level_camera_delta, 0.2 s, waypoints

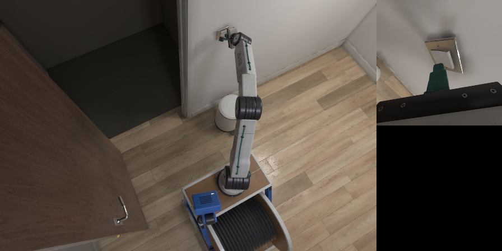R 246 1254 1077, -23 64 73, -19 -77 61, 0. Camera 2413, 0 93 36, 100 -1 0

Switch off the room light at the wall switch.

R498500504
